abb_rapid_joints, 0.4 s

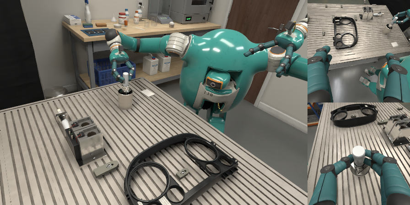R joints -36 49 74 126 -60 74 -132, 263 -456 152, 64 46 -61, 58 -81 0, 18, tips 0 -18 145, 12 17 146, -12 18 146. L joints 92 62 -5 138 -74 92 -45, 326 76 332, 35 -66 -67, -84 -53 8, 126, tips 0 75 145, 12 -74 147, -12 -74 147. Torso joints 430. Camera 1058 -239 563, -84 -8 -54, -15 99 8
T_ROB_R: MoveAbsJ [-35.7,49.0,73.6,126.4,-59.7,74.0,-132.2], vmax, fine, tool0;
T_ROB_R: g_MoveTo 17.7;
T_ROB_R: Set_thumb [0.0,-17.6,145.2];
T_ROB_R: Set_index [11.5,16.7,146.2];
T_ROB_R: Set_middle [-11.5,17.7,146.4];
T_ROB_L: MoveAbsJ [92.0,61.9,-4.6,138.1,-73.9,92.3,-44.8], vmax, fine, tool0;
T_ROB_L: g_MoveTo 126.1;
T_ROB_L: Set_thumb [0.0,75.2,145.4];
T_ROB_L: Set_index [11.5,-74.1,146.5];
T_ROB_L: Set_middle [-11.5,-74.1,146.5];
Set_torso [430.0];

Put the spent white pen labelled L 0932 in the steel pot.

T_ROB_R: MoveAbsJ [-34.8,46.9,69.6,126.9,-62.4,73.0,-134.3], vmax, fine, tool0;
T_ROB_R: g_MoveTo 3.2;
T_ROB_R: Set_thumb [0.0,4.8,134.4];
T_ROB_R: Set_index [11.5,-0.7,138.8];
T_ROB_R: Set_middle [-11.5,-0.6,139.0];
